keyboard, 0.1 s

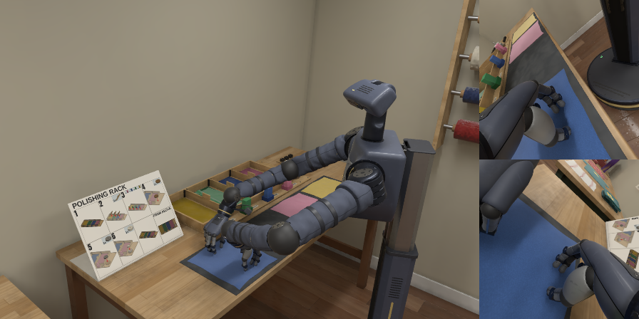R -57 994 1475, -1 100 0, -63 0 -77, 33, tips 15 19 125, 24 68 126, 6 66 125, -10 40 66, -21 39 60. L 76 994 1370, 0 100 0, -63 0 -78, 33, tips 14 -21 125, 24 -71 125, 6 -67 125, -10 -40 66, -22 -39 59. Base. Camera 1009, 1 38 93, 100 -4 0

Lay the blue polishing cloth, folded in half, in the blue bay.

R> x16 index 0 -2 0 middle 0 -1 0 L> a1 w1 x4
